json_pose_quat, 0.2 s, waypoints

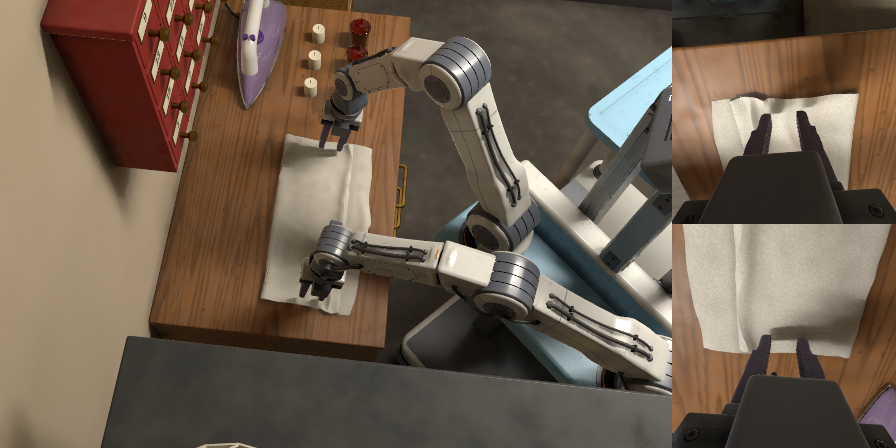R 362 -592 35, 12 -12 -99, 70 -70 17, 29. L 614 -339 39, 12 -12 -99, 70 -70 17, 28. Camera 926 70 1440, -29 -32 -90, -78 63 2
{"right": {"position": [0.362, -0.592, 0.035], "rotation": [0.079, 0.920, 0.382, 0.035], "gripper": 0.029}, "left": {"position": [0.614, -0.339, 0.039], "rotation": [0.079, 0.920, 0.382, 0.032], "gripper": 0.028}}

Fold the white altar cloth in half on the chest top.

{"right": {"position": [0.332, -0.565, 0.037], "rotation": [0.023, 0.923, 0.383, 0.012], "gripper": 0.024}, "left": {"position": [0.583, -0.299, 0.042], "rotation": [0.020, 0.923, 0.383, 0.009], "gripper": 0.023}}
